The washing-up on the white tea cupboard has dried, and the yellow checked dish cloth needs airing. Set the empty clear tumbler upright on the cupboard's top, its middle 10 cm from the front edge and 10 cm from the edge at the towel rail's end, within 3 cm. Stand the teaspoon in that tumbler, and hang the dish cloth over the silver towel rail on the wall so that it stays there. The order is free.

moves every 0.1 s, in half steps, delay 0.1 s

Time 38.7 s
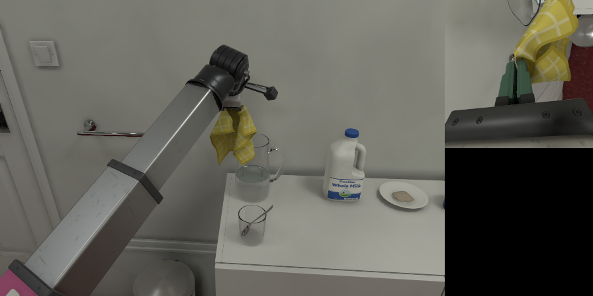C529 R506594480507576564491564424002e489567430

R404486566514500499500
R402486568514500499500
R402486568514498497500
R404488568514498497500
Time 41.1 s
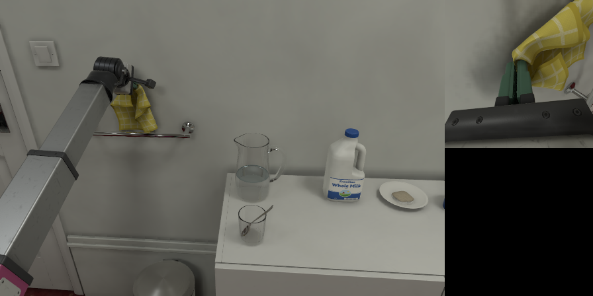C529 R424605548509554584494584446002e415586484

R502534500
R500512500
hold
hold
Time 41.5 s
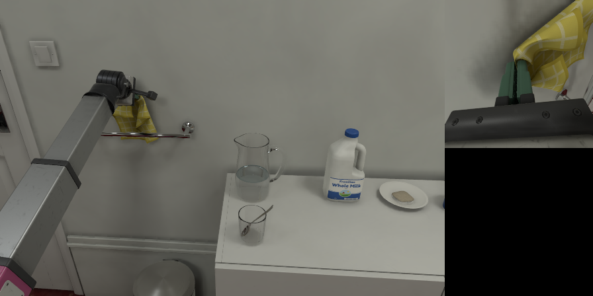C529 R424613548509554584494584446002e415594484

hold
hold
R502498500
hold
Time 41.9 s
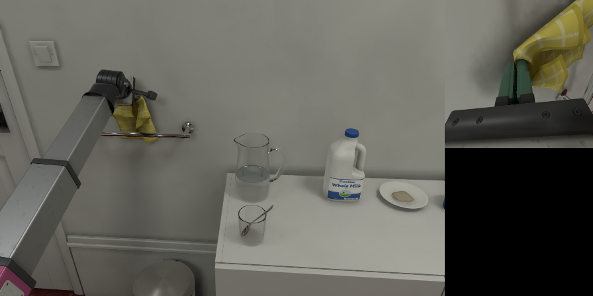C529 R424613548509554583494584446002e415593484

R502498500
hold
hold
hold
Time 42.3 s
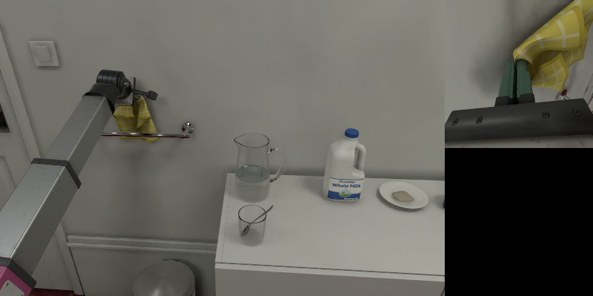C529 R424613548509554583494584446002e416593484

hold
hold
hold
hold
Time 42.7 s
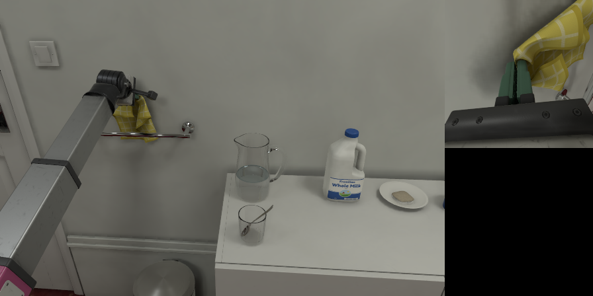C529 R424613548509554583494584446002e416593484

hold
hold
hold
hold
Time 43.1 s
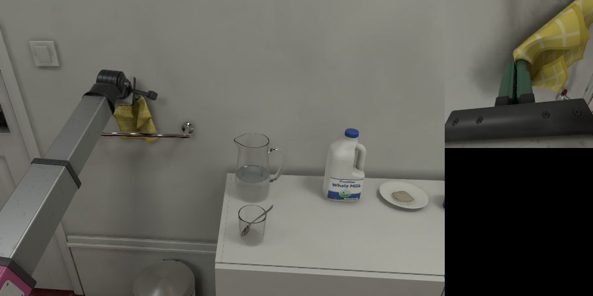C529 R424613548509554583494584446002e416593484

hold
hold
hold
hold
